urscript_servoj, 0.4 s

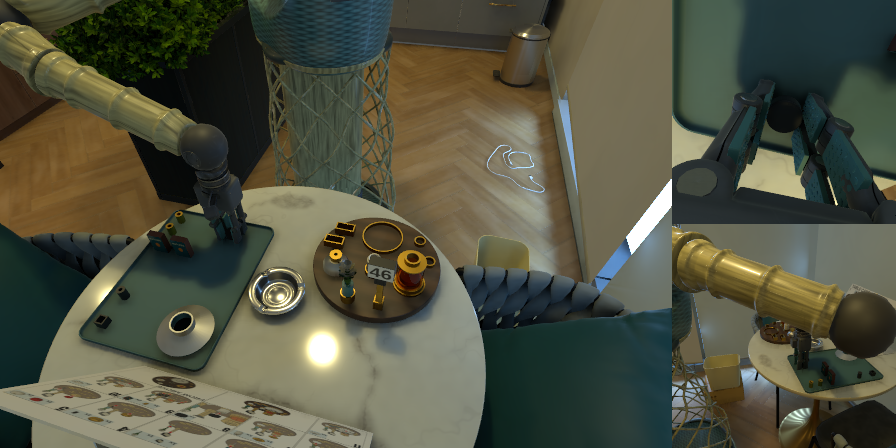R joints 60 72 90 125 65 72 85, 511 -348 772, 0 0 -100, -48 -88 0, 29. Torso joints 716. Camera 1169 -229 1431, -68 13 -72, 22 98 -3
servoj([1.0446, 1.2648, 1.5641, 2.1822, 1.1375, 1.2565, 1.4826])
rq_move(190)
set_torso([0.716])

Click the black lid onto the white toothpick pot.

servoj([1.0654, 1.2742, 1.5695, 2.1997, 1.1571, 1.2752, 1.4831])
rq_move(213)
